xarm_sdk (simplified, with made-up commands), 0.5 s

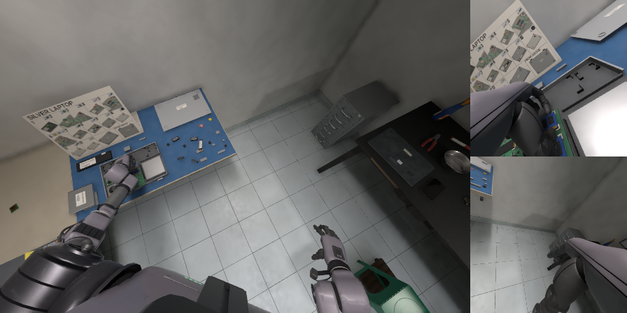R 230 -330 976, 0 0 -100, 100 0 0, 96, tips 15 -12 123, 26 105 124, 5 106 125, -16 106 122, -40 102 103. L 294 676 819, 2 4 -100, -62 -78 -5, 14, tips 15 -25 109, 22 -64 110, 5 -45 64, -12 -43 57, -28 -40 52. Base. Head 19 69. Camera 213 18 1709, 34 12 -93, 32 -95 0
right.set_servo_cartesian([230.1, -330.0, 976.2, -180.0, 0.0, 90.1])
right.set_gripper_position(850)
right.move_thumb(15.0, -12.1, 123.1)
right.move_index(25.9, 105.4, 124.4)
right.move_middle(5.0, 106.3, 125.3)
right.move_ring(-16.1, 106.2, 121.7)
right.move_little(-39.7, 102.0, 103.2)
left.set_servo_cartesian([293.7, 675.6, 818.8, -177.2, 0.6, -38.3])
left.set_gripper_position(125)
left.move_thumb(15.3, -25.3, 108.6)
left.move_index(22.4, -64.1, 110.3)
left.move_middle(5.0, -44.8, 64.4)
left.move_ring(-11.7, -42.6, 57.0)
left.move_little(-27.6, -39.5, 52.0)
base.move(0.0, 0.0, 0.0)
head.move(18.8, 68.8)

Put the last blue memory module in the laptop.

right.set_servo_cartesian([230.4, -330.0, 976.3, -180.0, 0.0, 90.1])
left.set_servo_cartesian([293.6, 675.2, 815.6, -177.2, 0.6, -38.3])
left.set_gripper_position(138)
left.move_thumb(15.3, -24.4, 108.4)
left.move_index(22.4, -65.2, 110.3)
left.move_middle(5.0, -44.9, 64.4)
left.move_ring(-11.5, -42.7, 57.0)
left.move_little(-27.2, -38.8, 52.6)
